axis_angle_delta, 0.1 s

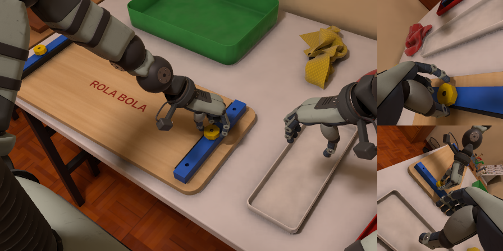R 489 -121 923, 0 0 -100, -2 100 0, 53, tips 12 6 104, 18 72 105, 3 72 105, -10 72 102. L 490 95 819, 2 -1 -100, -71 70 -2, 17, tips -3 -19 104, 27 -59 105, 5 -38 58, -9 -35 52. Base. Camera 39 -258 1485, 49 45 -75, 61 -79 -8

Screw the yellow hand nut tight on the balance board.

right position: 0.0 0.0 0.0; rotation: -0.98 -0.21 -0.01 0.1; gripper: 5.3; thumb: 0.0 0.0 0.0; index: 0.0 0.0 0.0; middle: 0.0 0.0 0.0; ring: 0.0 0.1 -0.1
left position: 0.0 0.0 0.0; gripper: 2.6; thumb: 1.5 0.6 0.0; index: -1.5 -0.6 0.0; middle: 0.0 0.0 0.0; ring: 0.0 0.0 0.0
base: 0.0 0.0 0.0
